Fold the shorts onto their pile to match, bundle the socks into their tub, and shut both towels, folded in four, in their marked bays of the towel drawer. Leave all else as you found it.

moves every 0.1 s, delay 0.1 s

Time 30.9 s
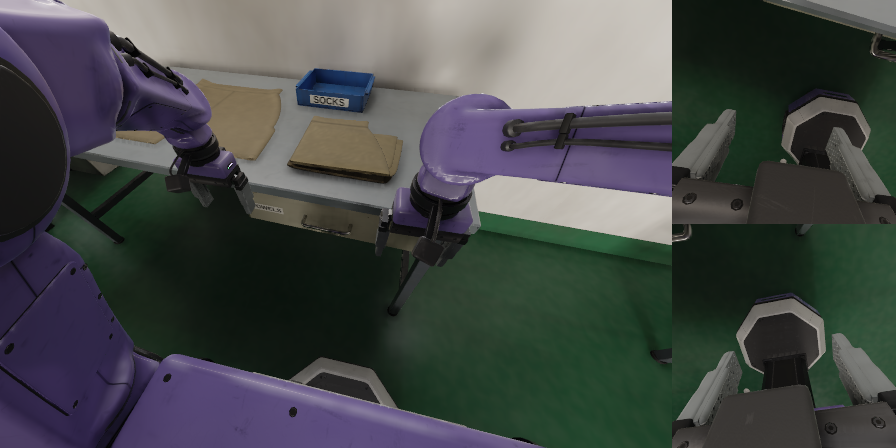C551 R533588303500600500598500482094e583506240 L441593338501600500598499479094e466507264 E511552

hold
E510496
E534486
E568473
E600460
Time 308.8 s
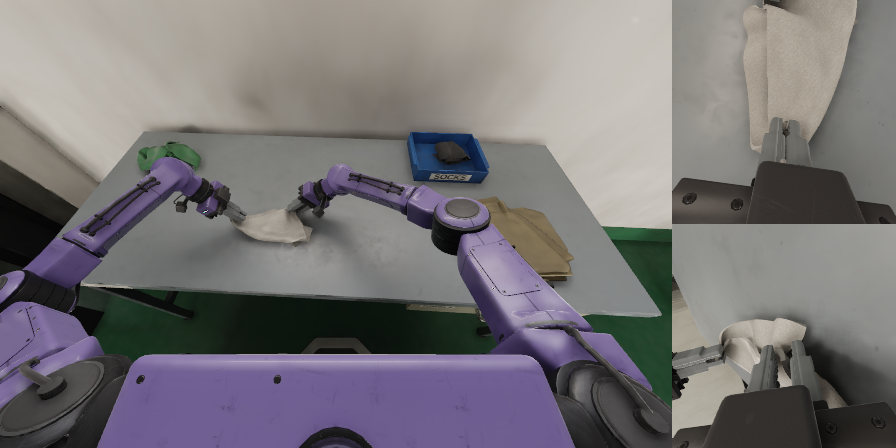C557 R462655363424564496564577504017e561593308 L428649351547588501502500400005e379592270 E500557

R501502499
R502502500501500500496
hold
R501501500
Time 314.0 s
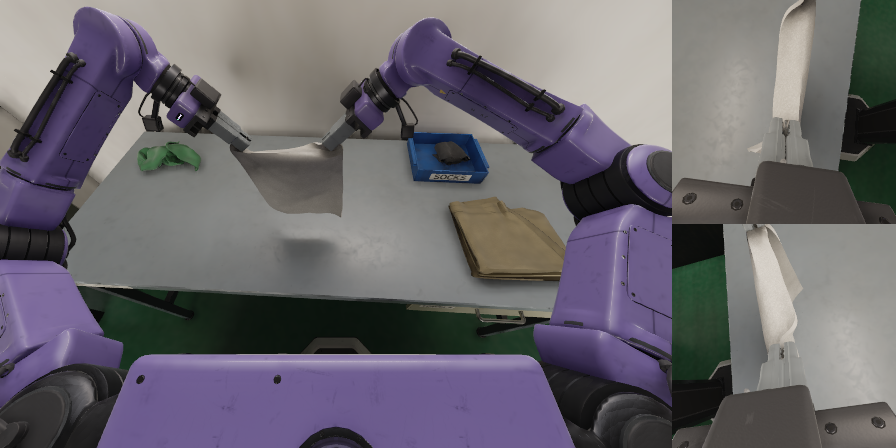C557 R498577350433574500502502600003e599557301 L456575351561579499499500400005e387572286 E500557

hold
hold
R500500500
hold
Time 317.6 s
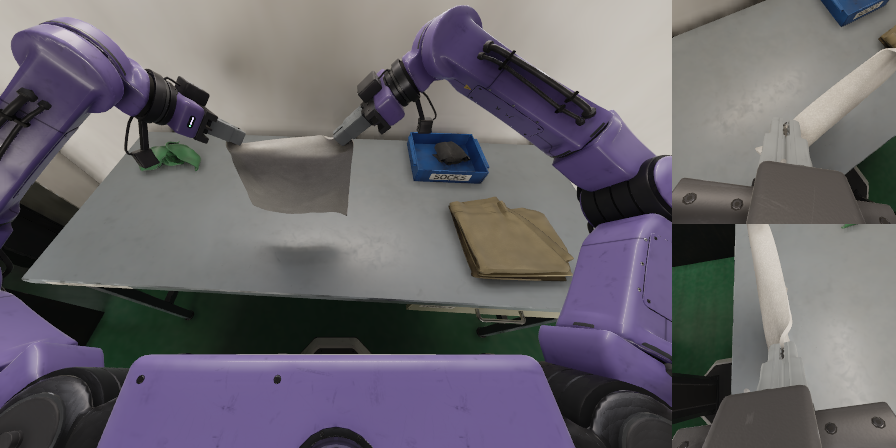C557 R503574347429570499499499600003e604559298 L453572349543576549576499435004e376569269 E500557

R506500498501500501500 L497498498502476495500e497499494
R506500498500500502500 L497499498502476495500
R506500498500500502500 L497499498502476495500
R506500497500500502500 L498499498502476495500
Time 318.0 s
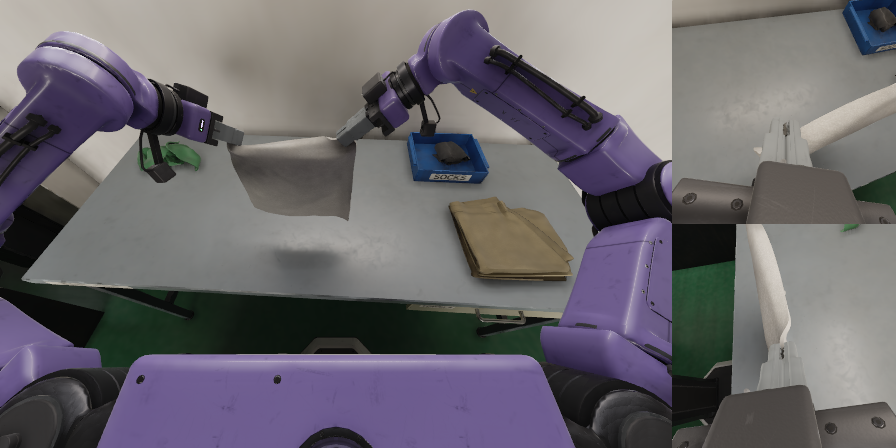C557 R504574347427569500499499600003e607560297 L452572348533572561590495457004e375568268 E500557

R506500497 L498499498503476495500
R507500498500500502500 L499499497503477495500
R507500499 L499500497503477495500
R507500499500500502500 L500499497502476495500
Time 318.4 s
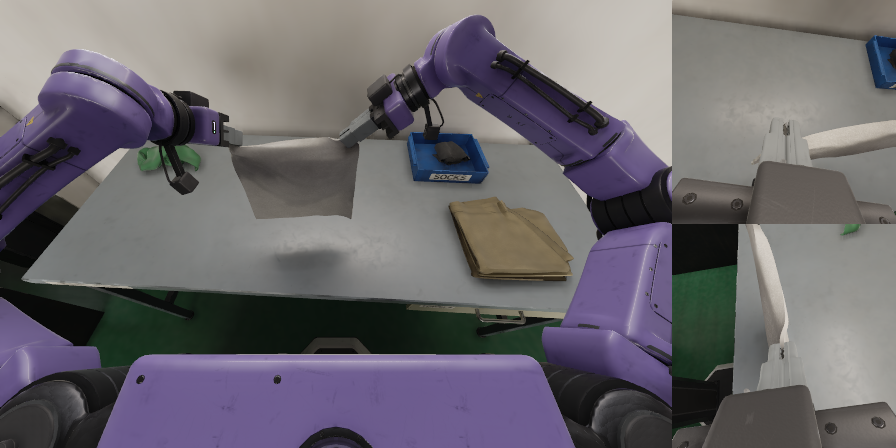C557 R506574346426567500499499600003e609561295 L452572347520569570598490482004e376567269 E500557

R506499498 L500500498502476495500e508495515
R506499498500500502500 L501500498502476495500
R506499498 L501500498503478495500
L501499498502484497500
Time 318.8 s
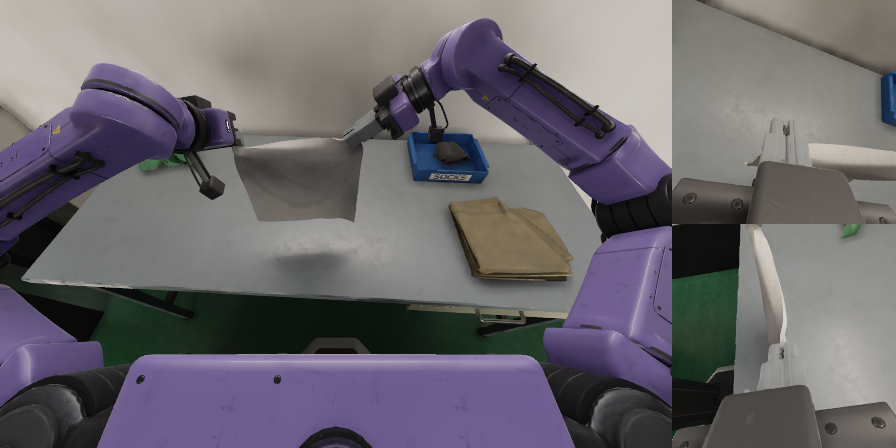C557 R508574345424565500499499600003e610562294 L452572346505566575598484508004e379564274 E500557

hold
hold
hold
hold
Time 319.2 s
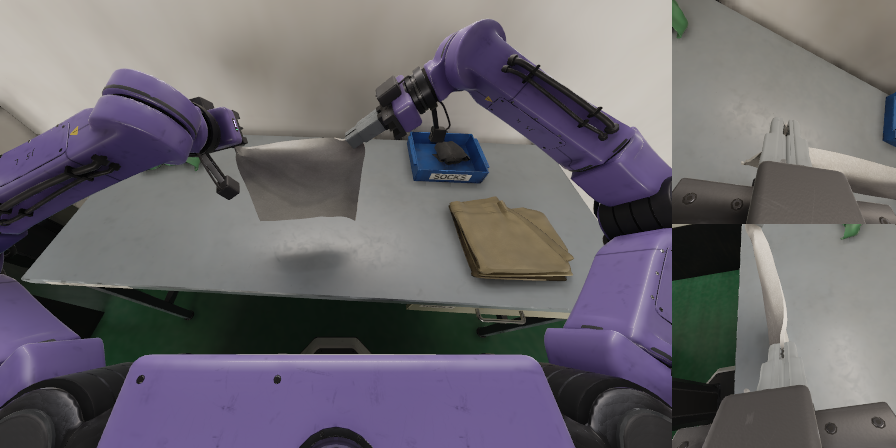C557 R508574345424565500499499600003e611562294 L452571346500566575597483515004e380563275 E500557

R501500500
hold
hold
hold
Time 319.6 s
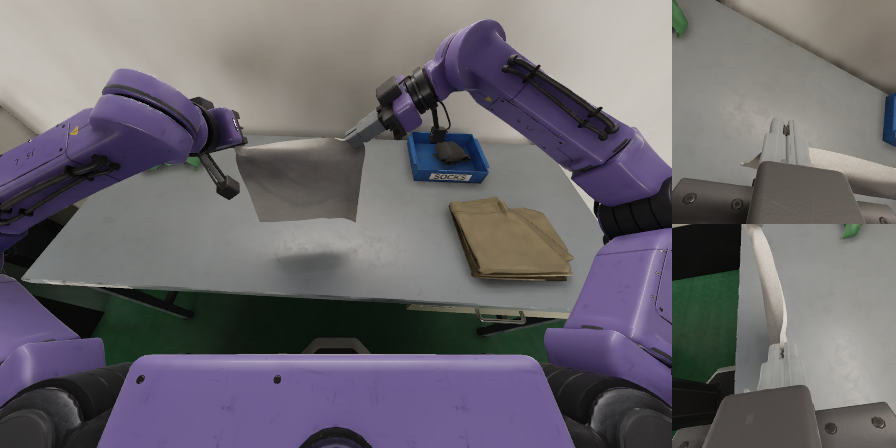C557 R508574345424565500499499600003e611562294 L452571346500566575597483515004e380563275 E500557

hold
hold
hold
R505500523502499500500 L503501522500499500500
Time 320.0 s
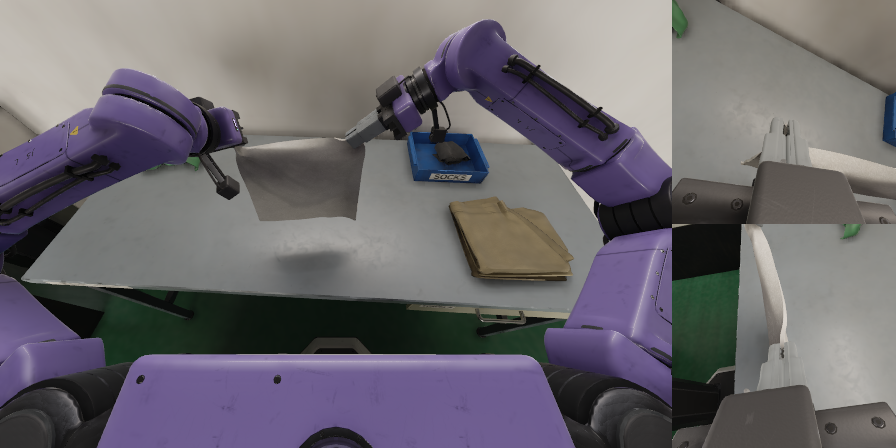C557 R508574345424565500499499600003e611562294 L452571346500566575597483515004e380563275 E500557

R509501545504500500500 L506503544e517505525
R512503560505500499500 L509505560e522508532
R512506562506500499500 L510508563e523510531
R511507556507501498500 L510508556e524508528
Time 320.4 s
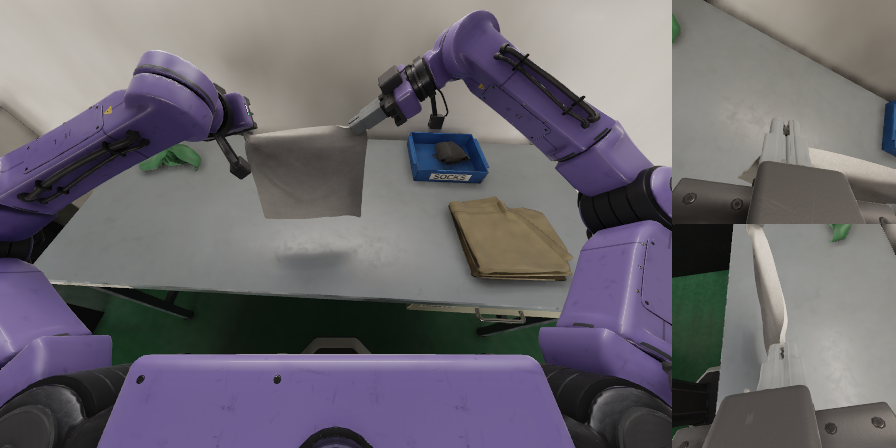C557 R511575361424565502498495600003e604562298 L455573362499566575597483516004e386565284 E500557

R509507547507501498500 L509508547
R508508538507501498500 L508508537
R507510531507501498500 L507509531
R506513525507501499500 L506511525
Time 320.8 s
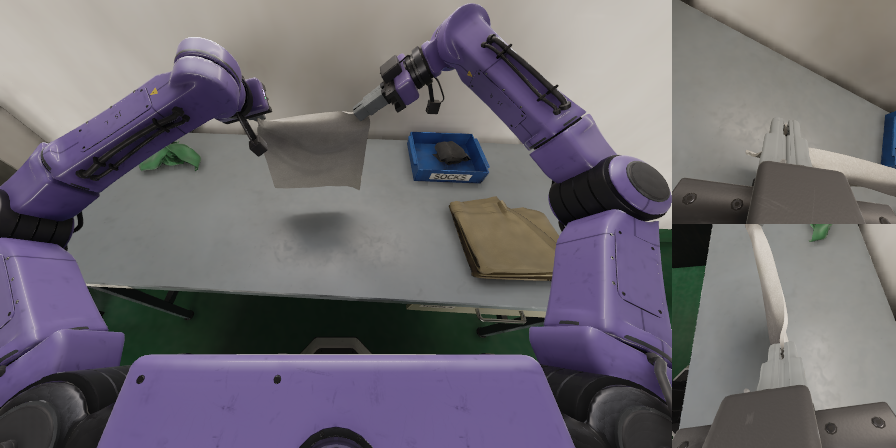C557 R514577375425566506498488599003e596563303 L458575376499566575597483516004e393566291 E500557

R505514518506500499500 L504512518
R504516509504500499500 L503515508499499500500
R502517500e505511499 L501517500497497500500e503506503
R501522492 L500522492496495501500e503506503
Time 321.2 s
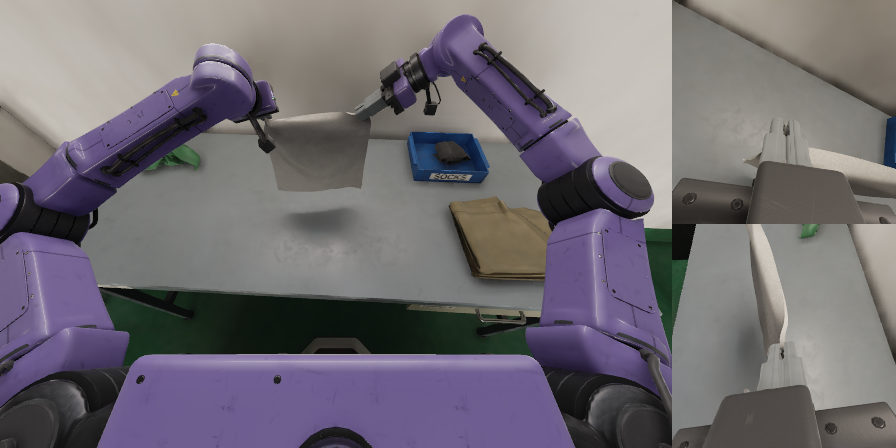C557 R515582380426566510498484599003e595565304 L459580380499567575597483517004e395568293 E500557

R502526487499500499500 L500525487495494501500e502506502
R502527484498500500500 L500527484494494502500e501504501
R501525482497500500500 L500526483494494501500e500502500
R500523481 L500525481494494501500e500502500
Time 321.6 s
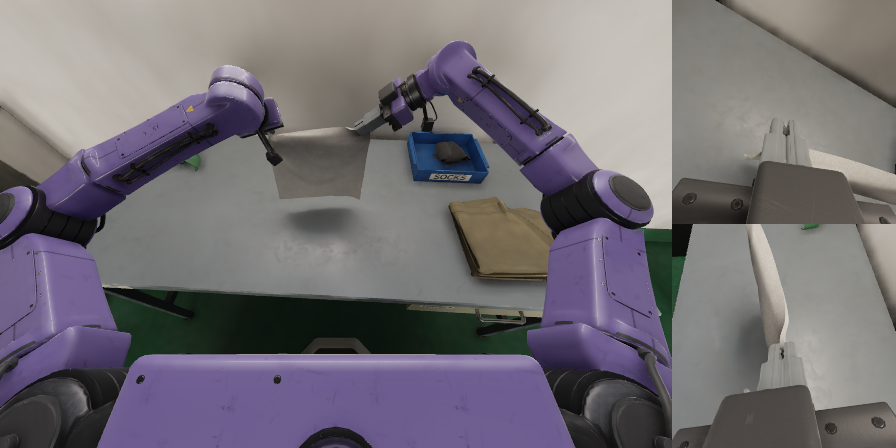C557 R515591375426566509499485599003e600570302 L459589376493571570596486523004e395570293 E500557

R499522481498500500500 L499523481494494500500e500503500
R500523481498500499500 L500522480494495500500
R500523481498500500500 L500522480494495500500
R501522480498500500500 L501522480495495500500
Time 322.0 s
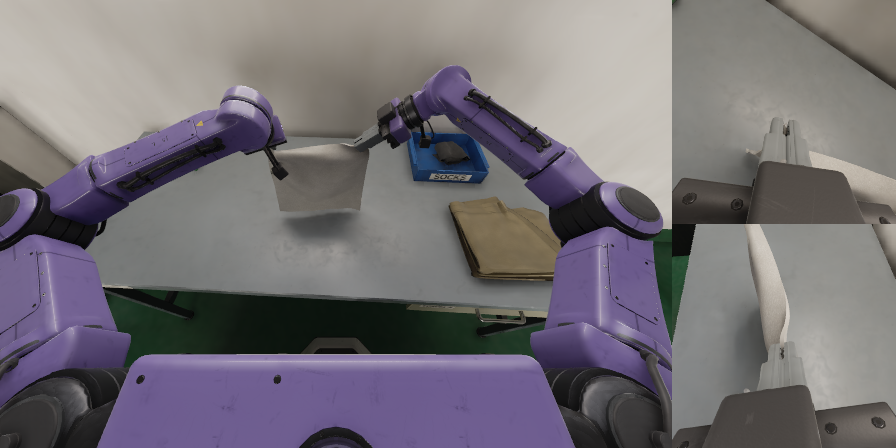C557 R515599369426567508499488599003e605573299 L459596369490575565595487530004e394571293 E500557

R500522479498499500500 L500521480495495500500
R500521478498499500500 L500520479495495500500
R499521478498500500500 L499520479494494500500
R499520477498500500500 L499520477494494500500e500503500
